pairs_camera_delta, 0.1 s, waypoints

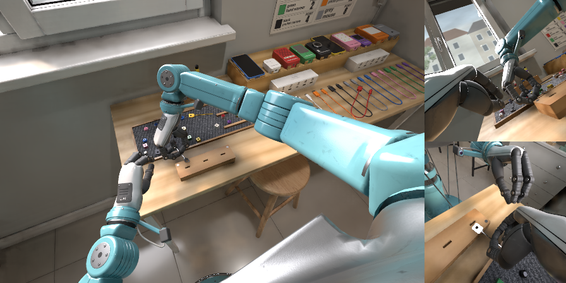R -94 40 611, 37 67 65, -77 61 -18, 0, tips 18 39 107, 19 52 108, 7 44 70. L -164 59 535, 11 -29 95, 17 95 27, 2, tips 15 -38 124, 21 -55 125, 4 -56 125. Base. Camera 524, 0 -60 -80

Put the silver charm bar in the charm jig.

R: position x=+1 y=+0 z=+0 rotation rx=-0.5 ry=+0.0 rz=+0.0 thumb thumb_x=+1 thumb_y=+4 thumb_z=-2 index index_x=+1 index_y=-4 index_z=-2 middle middle_x=+0 middle_y=+0 middle_z=+0 | L: position x=-1 y=+0 z=+1 rotation rx=-0.4 ry=+0.1 rz=-0.3 grip=+1 thumb thumb_x=+0 thumb_y=+0 thumb_z=+0 index index_x=+0 index_y=+0 index_z=+0 middle middle_x=+0 middle_y=+0 middle_z=+0 | base forward=+0 left=+1 turn_left=+0.0
